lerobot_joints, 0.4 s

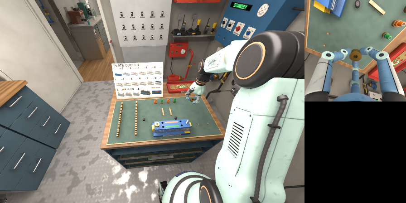R joints 13 26 97 1 53 -14, 501 -119 153, 0 -1 -100, 100 1 0, 25, tips 0 -20 146, 19 10 146, -18 11 146. Torso joints 321. Base. Head -5 49. Camera 47 204 680, 66 -5 -75, -8 -100 0
{"j1.pos": 13.2, "j2.pos": 26.4, "j3.pos": 96.8, "j4.pos": 0.6, "j5.pos": 52.7, "j6.pos": -14.0, "grip.pos": 18, "thumb_x.pos": 0.0, "thumb_y.pos": -19.7, "thumb_z.pos": 146.4, "index_x.pos": 18.5, "index_y.pos": 10.4, "index_z.pos": 146.1, "middle_x.pos": -17.5, "middle_y.pos": 11.0, "middle_z.pos": 146.2, "t1.pos": 320.6, "forward.pos": 0.0, "left.pos": 0.0, "turn_left.pos": 0.0, "pan.pos": -4.6, "tilt.pos": 48.6}

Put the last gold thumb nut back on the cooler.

{"j1.pos": 10.4, "j2.pos": 14.4, "j3.pos": 115.3, "j4.pos": 1.0, "j5.pos": 46.6, "j6.pos": -11.6, "grip.pos": 7, "thumb_x.pos": 0.0, "thumb_y.pos": -3.8, "thumb_z.pos": 139.3, "index_x.pos": -1.0, "index_y.pos": -0.3, "index_z.pos": 135.7, "middle_x.pos": 2.9, "middle_y.pos": -1.2, "middle_z.pos": 134.9, "t1.pos": 320.6, "forward.pos": 0.0, "left.pos": 0.0, "turn_left.pos": 0.0, "pan.pos": -4.6, "tilt.pos": 48.6}
